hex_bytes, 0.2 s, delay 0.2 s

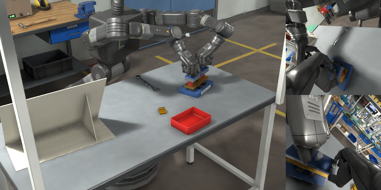R 207 807 1681, -1 100 0, 73 1 -68, 6, tips 18 31 107, 18 62 108, 6 44 74, -10 40 66, -21 39 59. L 283 807 1780, 2 100 1, 96 -2 29, 6, tips 17 -32 107, 18 -62 108, 7 -44 74, -10 -40 66, -21 -39 60. Base. Camera 909, -2 47 88, 100 4 0

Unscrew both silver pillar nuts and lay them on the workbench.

80680F7F680B7FA446FFF80081F7EC8047E47EE8017FF7ED8008007F080C8007F17FB8008048087F1454FFF80B7DA7E580D8337E38018007EF8008007EF80A7FF7F0800800800
